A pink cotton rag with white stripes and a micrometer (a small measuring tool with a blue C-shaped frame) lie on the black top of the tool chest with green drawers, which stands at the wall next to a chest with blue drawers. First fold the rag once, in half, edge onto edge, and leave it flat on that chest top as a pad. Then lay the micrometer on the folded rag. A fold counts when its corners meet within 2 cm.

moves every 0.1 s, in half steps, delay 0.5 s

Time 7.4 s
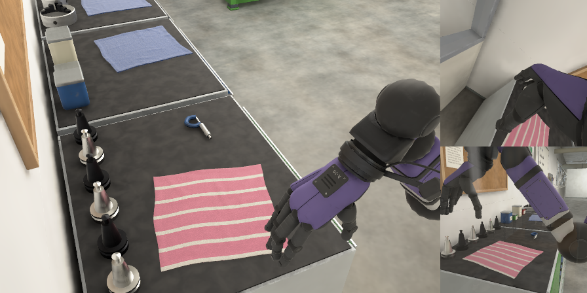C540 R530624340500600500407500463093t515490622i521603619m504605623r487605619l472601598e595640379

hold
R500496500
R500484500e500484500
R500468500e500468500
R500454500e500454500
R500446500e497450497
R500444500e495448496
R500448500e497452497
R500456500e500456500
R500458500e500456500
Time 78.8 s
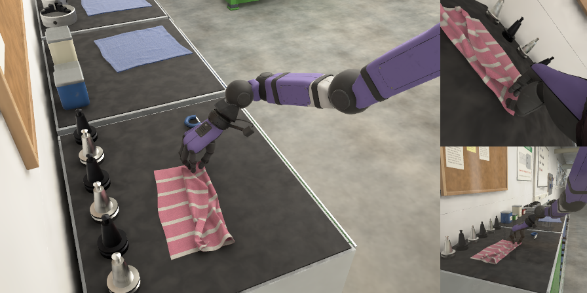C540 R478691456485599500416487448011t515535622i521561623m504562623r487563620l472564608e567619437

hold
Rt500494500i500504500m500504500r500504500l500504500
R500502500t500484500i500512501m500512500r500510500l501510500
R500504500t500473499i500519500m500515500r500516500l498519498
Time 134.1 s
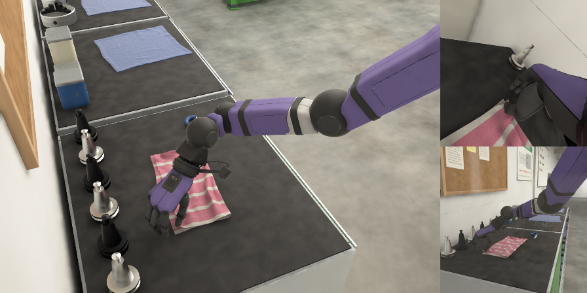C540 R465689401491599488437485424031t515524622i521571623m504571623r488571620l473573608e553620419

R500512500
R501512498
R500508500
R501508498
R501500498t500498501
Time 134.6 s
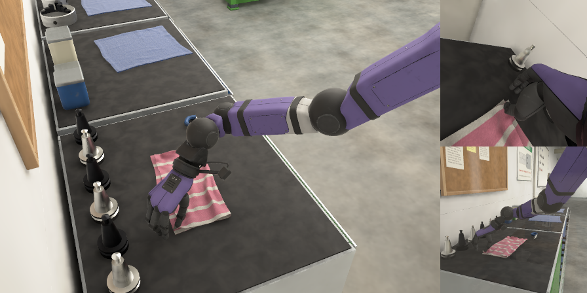C540 R465689401491599488437485424031t515524622i521571623m504571623r488571620l473573608e553620419

hold
Rt500497501
hold
hold
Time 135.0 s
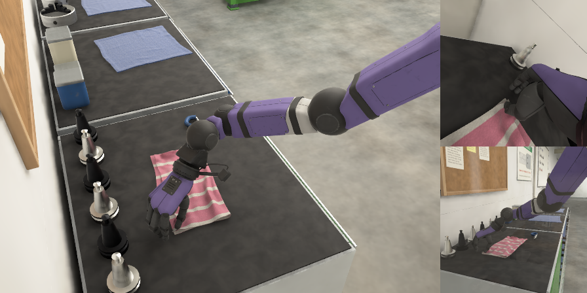C540 R465690401491599488437485424030t515526621i521571623m504571623r488571620l473573608e553619419

hold
R500482500t500497501
R500462503500502500500
R498444514500506500500t500499500
R499444528501514498500t500501500
R497458553503524497500
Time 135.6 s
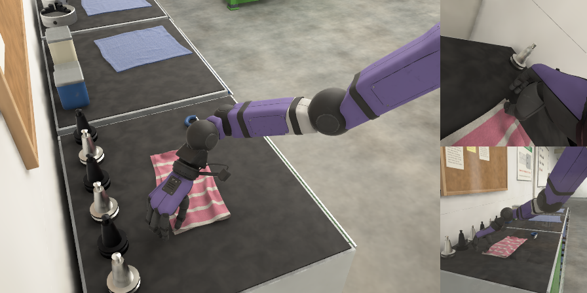C540 R465690401491599488437485424031t515525622i521571623m504571623r488571620l473573608e553620419

R497480568502534494500
R497494580504538493500
R496494578504538493500
R495494580502538494500
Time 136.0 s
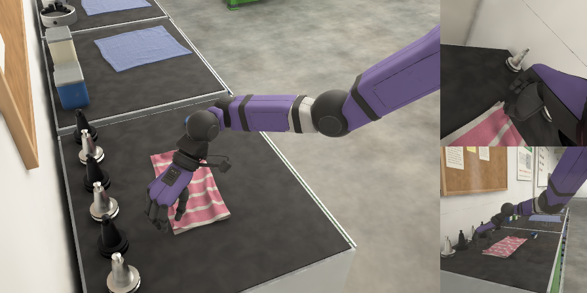C540 R465681404490599489434485427033t515523622i521571623m504571623r488571620l473573608e555621419

R495494580502538494500
R497496580505538494500
R495494580505538494500
R495496580505540494500
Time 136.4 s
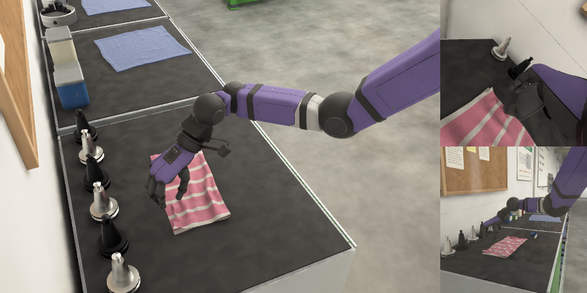C540 R465678418492599493417490445032t515524622i521571623m504571623r488571620l473573608e559624421

R493494579505538494500
R495496573505536494500
R496494566504530495500
R499496538503520497500
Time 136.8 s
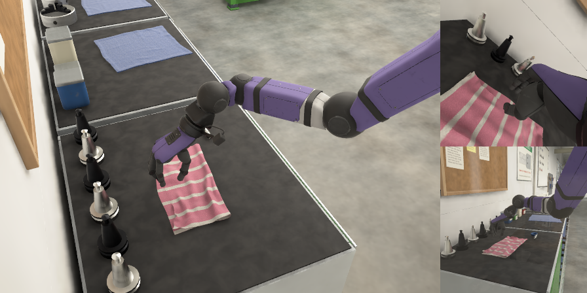C540 R464677434495600497405495469032t515524622i521571623m504571623r488571620l473573608e562625423

R498498514
hold
hold
hold
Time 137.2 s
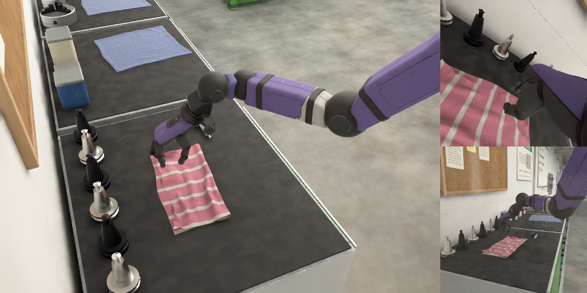C540 R463676449499600500400499493032t515524622i521571623m504571623r488571620l473573608e563625424

R511502528500508500500
R523502556500520500500
R534502580500528500500
R534502580500530500500
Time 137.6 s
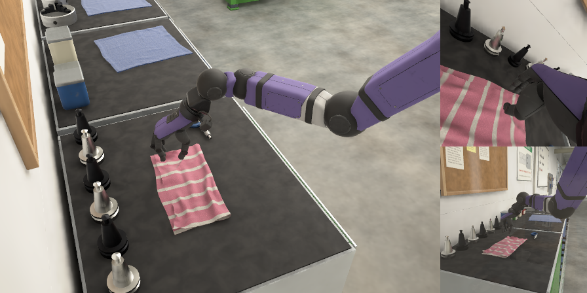C540 R463676451500600500400500497032t515524622i521571623m504571623r488571620l473573608e562625424

R531502574500528500500
R524502561500522500500
R514502533501512498500
R505500512
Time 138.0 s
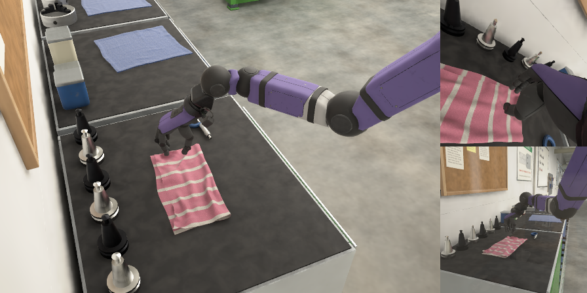C540 R467676460500600500400500508032t515524622i521571623m504571623r488571620l473573608e565626425

R500500500
R500500500
hold
R487498500500496500500
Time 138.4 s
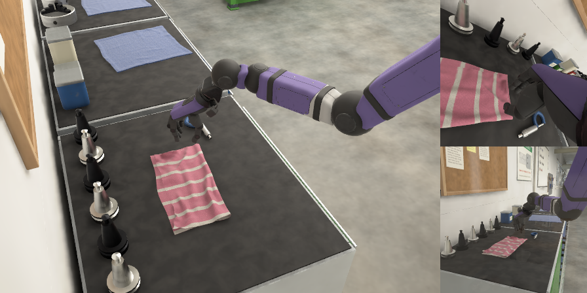C540 R472676473500600500403500523032t515524622i521571623m504571623r488571620l473573608e568626427

R464498498499486502500
R444496497499476502500
R436496498500470500500
R437498496500472500500
R443496499500476500500
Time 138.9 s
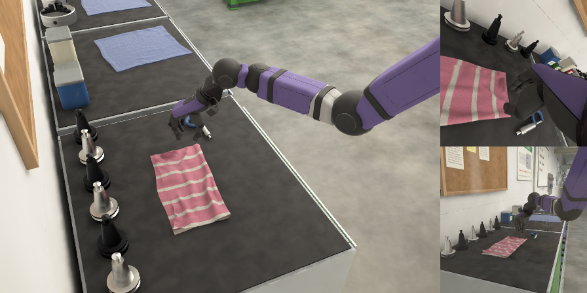C540 R472676473500600500403500523032t515524622i521571623m504571623r488571620l473573608e567626427

R463498497499482502500
R482498500
hold
hold
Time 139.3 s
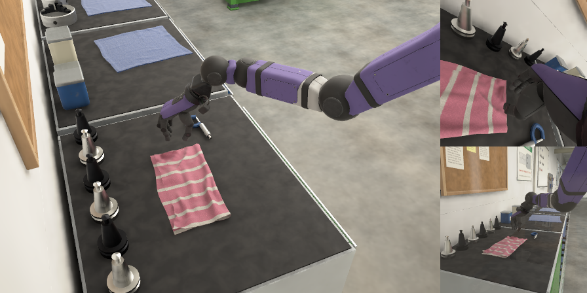C540 R461676472500600500400500506032t515524622i521571623m504571623r488571620l473573608e556614435

hold
R501504498
R501518498e503522497
R500536500e501538498
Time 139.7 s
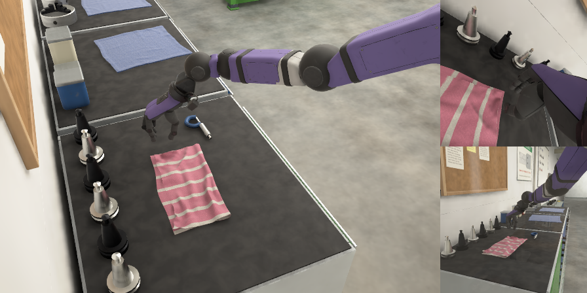C540 R454676472500600500400500496032t515524622i521571623m504571623r488571620l473573608e549605439

R500550500e498550499
R497548500e498550499
R500542500e501548498
R501530498e501536498
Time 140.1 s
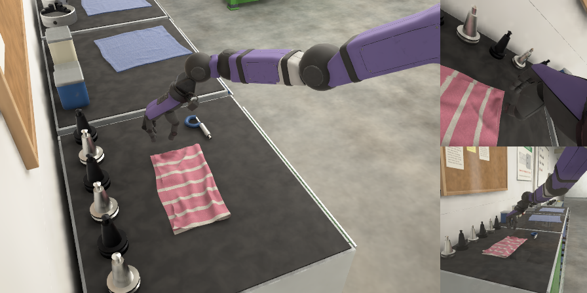C540 R454677472499600500400499496032t515524622i521571623m504571623r488571620l473573608e550606438

hold
hold
hold
hold
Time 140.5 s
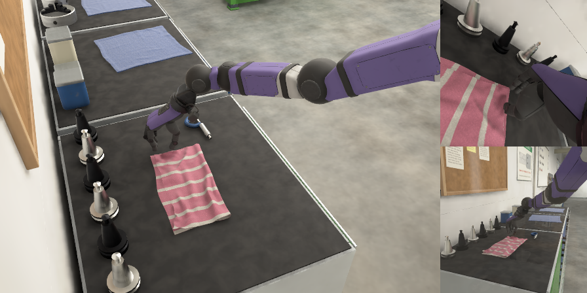C540 R454687472500600499400500496032t515524622i521571623m504571623r488571620l473573608e550616438

hold
hold
R500504500
R500506500
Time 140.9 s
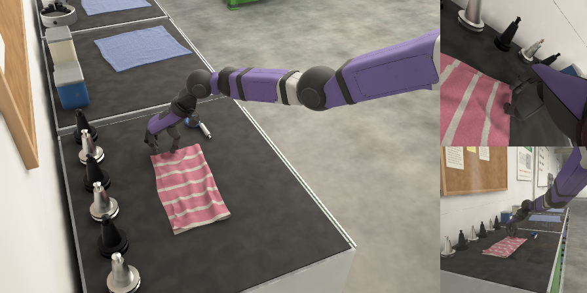C540 R454688472500600500400500496032t515524622i521571623m504571623r488571620l473573608e550618438

R500508500
R500510500
R502512501
R500510500
R500508500
R500508500
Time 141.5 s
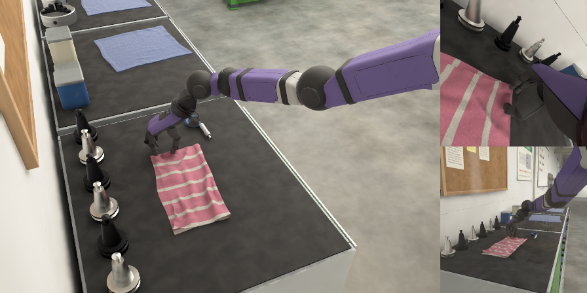C540 R454689472499600499400499496032t515524622i521571623m504571623r488571620l473573608e549617438

R500508500
R501500498t500501499
hold
hold
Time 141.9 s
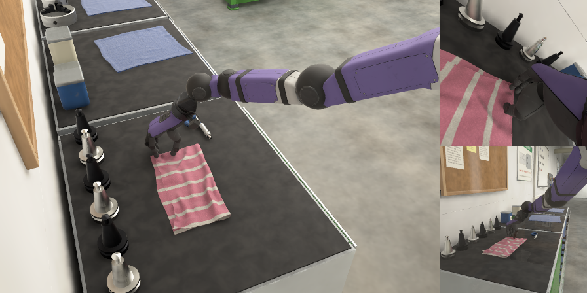C540 R454691472500600499400500496032t515524622i521571623m504571623r488571620l473573608e549617439

hold
hold
hold
R500502500
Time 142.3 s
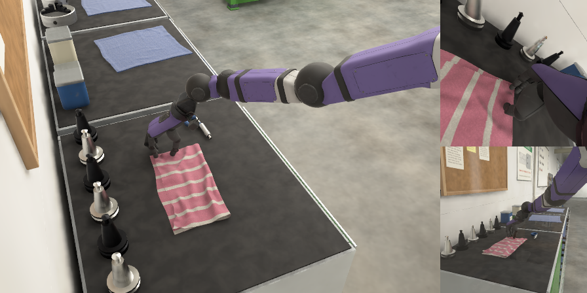C540 R454691472500600500400500496032t515524622i521571623m504571623r488571620l473573608e549617439

R500508500
R500512500
R502516501t500500501
R504518498
Ri499501500m500501500
R508516494t499499501
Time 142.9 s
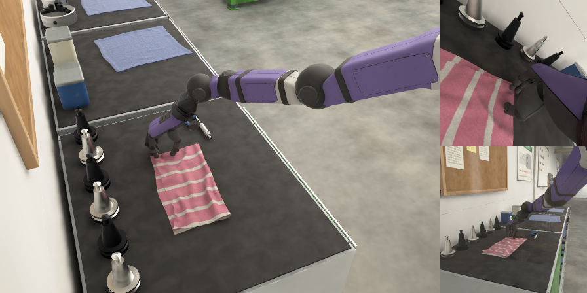C540 R454691472499600500400499496031t515524621i521571623m504571623r488571620l473573608e549616439

R507516495500500500500m500502500
R507516495i500501500
hold
hold
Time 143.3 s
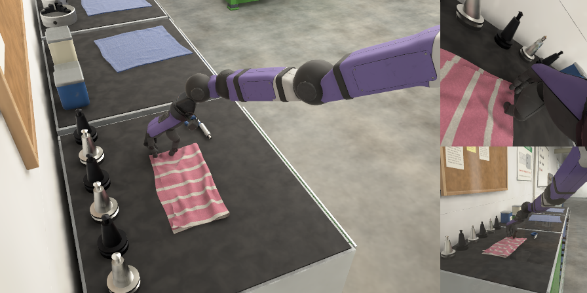C540 R453691472499600500400499496030t516525621i521570623m504570623r488571620l473573608e548615439

hold
hold
Rm499500500
Rt499498502
Ri501501500m500499501
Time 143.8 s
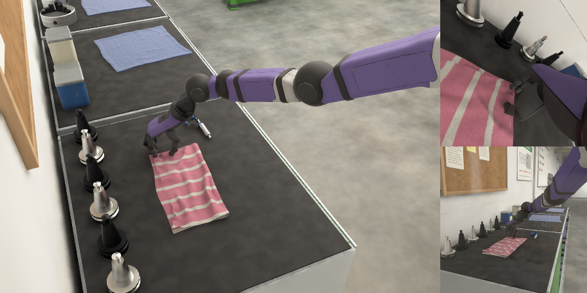C540 R453691472500600500400500496032t515524622i521571623m503572623r488571620l473573608e548615439

Rm500499501
Rt499494501i500503500m501503500r500504500l500504500
R507514495
R505512497t499493500
R504510495
R503510497t499493501
Rt500493501
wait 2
